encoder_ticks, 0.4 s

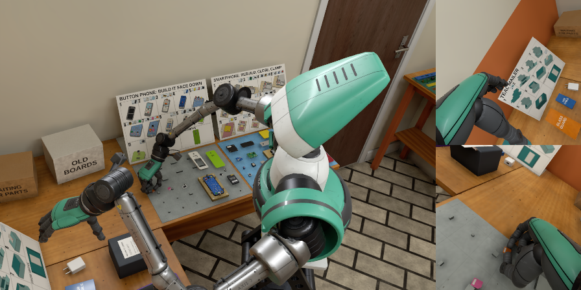R joints 72 47 -125 58 -10 36 94, 469 -307 824, -17 15 -97, 69 73 -1, 1, tips 18 34 106, 18 57 107, 6 44 67, -10 41 60, -22 40 55. L joints 63 41 -23 99 48 -106 25, 530 276 1293, 0 0 -100, -100 0 0, 96, tips 15 12 123, 21 -106 124, 4 -106 125, -13 -107 122, -28 -104 102. Torso joints 407. Base. Camera 237 854 2098, 0 -76 -64, -99 -9 11
2869,2586,621,2703,1937,2463,3123,1,18,34,106,18,57,107,6,44,67,-10,41,60,-22,40,55,2765,2516,1785,3179,2595,845,2327,96,15,12,123,21,-106,124,4,-106,125,-13,-107,122,-28,-104,102,407,0,0,2048

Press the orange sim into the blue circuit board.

2888,2597,612,2725,1927,2459,3136,0,18,37,105,18,55,106,6,44,68,-10,41,61,-21,40,55,2765,2517,1785,3179,2595,845,2327,96,15,12,123,21,-106,124,4,-106,125,-13,-107,122,-28,-104,102,407,0,0,2048
